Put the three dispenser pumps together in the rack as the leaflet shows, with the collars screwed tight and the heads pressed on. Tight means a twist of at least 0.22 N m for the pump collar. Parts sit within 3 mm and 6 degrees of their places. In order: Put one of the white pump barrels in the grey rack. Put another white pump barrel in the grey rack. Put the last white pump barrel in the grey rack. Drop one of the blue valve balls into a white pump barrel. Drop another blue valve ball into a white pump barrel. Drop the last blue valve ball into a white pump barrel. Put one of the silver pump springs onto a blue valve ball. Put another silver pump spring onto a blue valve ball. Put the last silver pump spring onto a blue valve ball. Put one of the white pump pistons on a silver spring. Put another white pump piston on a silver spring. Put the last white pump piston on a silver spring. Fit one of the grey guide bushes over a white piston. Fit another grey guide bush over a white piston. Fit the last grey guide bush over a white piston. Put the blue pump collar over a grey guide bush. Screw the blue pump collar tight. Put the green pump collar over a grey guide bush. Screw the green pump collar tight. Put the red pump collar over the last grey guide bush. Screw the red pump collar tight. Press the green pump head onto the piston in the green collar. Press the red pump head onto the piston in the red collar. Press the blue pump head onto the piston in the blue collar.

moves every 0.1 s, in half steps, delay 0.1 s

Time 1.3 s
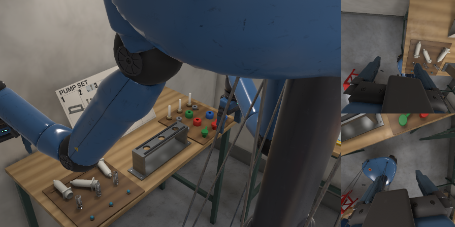C533 R554683509500600500575500567094e568639431 L376668441500600500575500566094e443625400

hold
B501496501
B505487504
B509474509
B513463513
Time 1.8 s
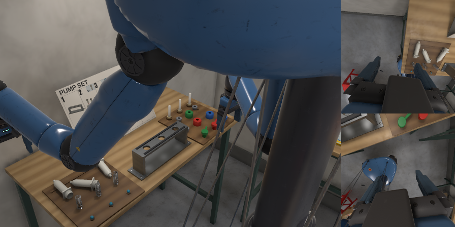C533 R555683513501600501574499568094e571639437 L378668443500600501574499567094e446625404

B516453516
B519447517
B521443519
B521444519
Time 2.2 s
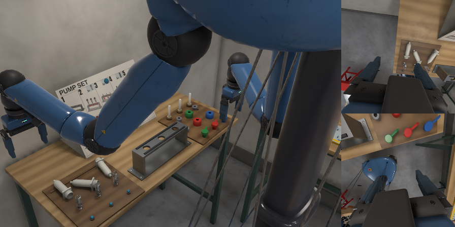C533 R561683536500600500570500571094e580639460 L388667458500600500571500571094e457625420

B519447518
B516453516
B513462513
B510473509
